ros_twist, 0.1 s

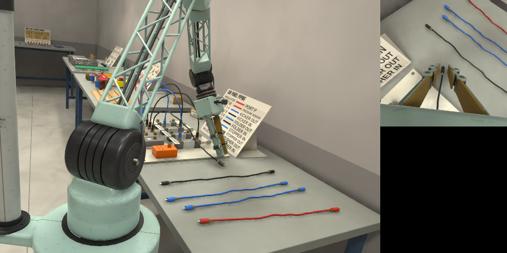R 622 -341 74, -23 -40 -89, -88 48 1, 30. Base. Camera -617 -176 534, 96 -1 -29, 3 -99 13

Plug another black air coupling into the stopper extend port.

twist: {linear: {x: 0.000, y: -0.004, z: -0.010}, angular: {x: 0.00, y: 0.00, z: 0.00}}
gripper: {position: 0.030}
cmd_vel: {linear: {x: 0.000, y: 0.000}, angular: {z: 0.00}}
